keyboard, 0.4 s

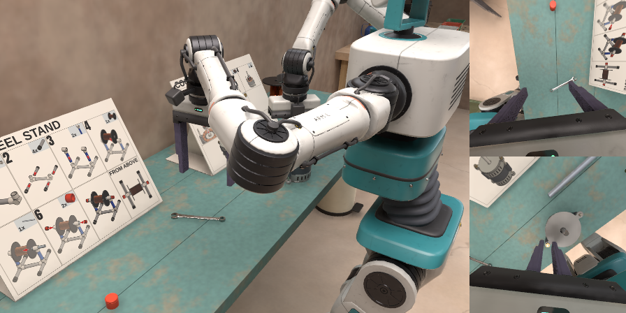R 158 523 1042, 0 100 0, 99 0 15, 20. L -58 440 788, 0 100 0, -88 0 47, 108. Base. Camera 618, 0 45 89, 100 0 0

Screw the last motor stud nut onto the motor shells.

R> d4 r23 w7 q2 z5
